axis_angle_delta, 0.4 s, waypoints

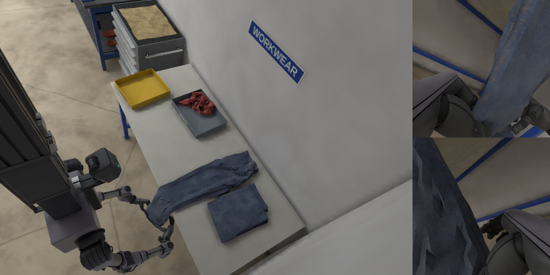R 435 -57 554, -11 93 -35, 99 12 0, 96, tips 15 -12 123, 26 105 124, 5 106 125, -16 106 121, -40 102 103. L 371 33 560, 6 -94 -34, -99 -8 6, 0, tips 15 -34 125, 21 -50 125, 5 -49 126, -11 -48 122, -36 -86 110. Base. Camera 183 -548 2415, 39 43 -81, 86 -48 16

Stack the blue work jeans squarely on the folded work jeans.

right position: -0.1 2.0 -0.2; thumb: 0.0 0.0 0.0; index: 0.1 0.0 0.0; middle: 0.0 0.0 0.0; ring: 0.0 0.0 0.0; little: 0.0 0.0 0.0
left position: -0.1 0.0 0.0; rotation: -0.12 -0.97 -0.19 0.3; gripper: 0.0; thumb: 0.5 -3.8 -2.0; index: -0.2 2.2 -1.1; middle: 0.0 1.2 -0.7; ring: 0.0 0.0 0.0; little: 0.0 0.0 0.0
base: 0.0 0.0 0.0
